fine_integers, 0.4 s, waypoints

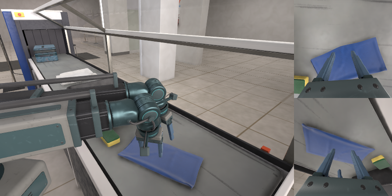R 329 -562 87, 32 -4 -95, 11 99 0, 52. L 447 -609 86, 25 -19 -95, -59 -81 1, 52. Camera -139 -611 529, 90 13 -42, 13 -99 -1
32878,-56173,8712,1536,28115,-298,5232,44680,-60877,8619,28561,-9347,4516,5237

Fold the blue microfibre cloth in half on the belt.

32888,-56130,7617,1395,28118,-295,5232,44702,-60894,7548,28607,-9201,4536,5237
